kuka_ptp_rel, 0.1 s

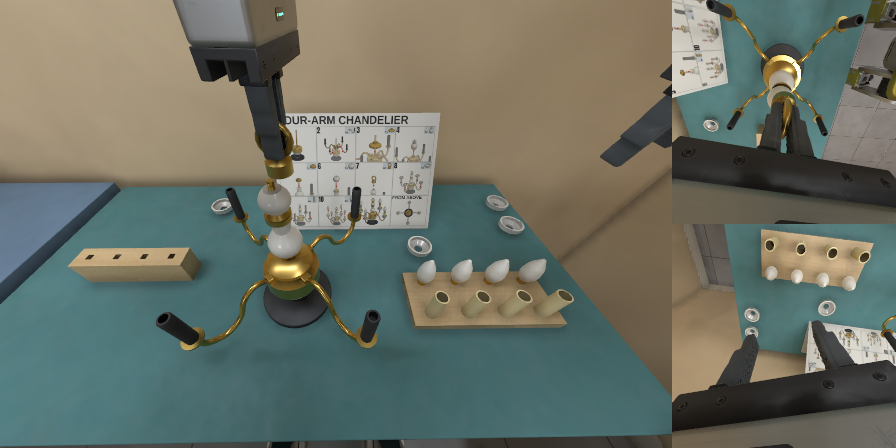R joints 150 71 -118 112 -73 105 18, 364 -352 356, 20 -8 -98, -32 94 -14, 64. L joints 144 23 -114 100 -42 85 147, 359 67 357, 0 0 -100, -99 13 0, 8. Torso joints 361. Base. Head 0 46. Camera 121 0 476, 70 0 -72, 0 -100 0

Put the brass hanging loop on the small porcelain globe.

L: PTP_REL {A1 -0.05, A2 0.22, A3 -0.11, A4 0.21, A5 -0.16, A6 -0.08, A7 -0.06}
L: GRIP(0.0)
